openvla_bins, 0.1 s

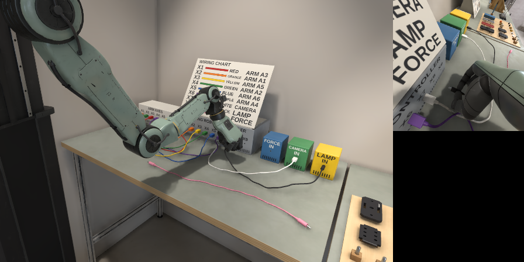R 142 75 1086, -6 72 69, 76 48 -44, 0, tips 24 42 128, 25 67 131, 8 54 75, -14 52 67. Base. Camera 493, 4 -93 -36

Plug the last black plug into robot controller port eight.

130 128 130 128 128 128 1 128 128 128 128 128 128 128 128 128 128 128 128 128 128 128
